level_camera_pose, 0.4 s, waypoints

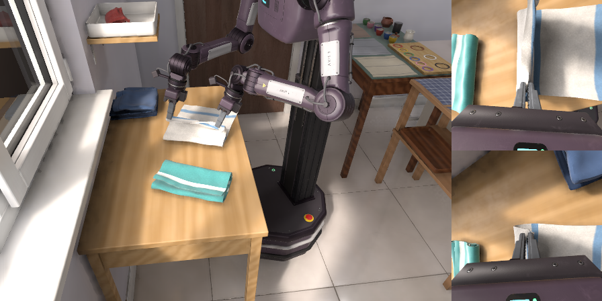R -214 731 1103, -26 95 -16, 16 21 97, 5. L -23 732 1050, -40 91 -9, 27 21 94, 4. Base. Camera 1577, 0 64 77, 100 0 0
R446683526474595484516521597005 L494683513460591491527521594004 B500500500

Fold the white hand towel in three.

R447688532473595482521524595006 L496688518459590487525525593000
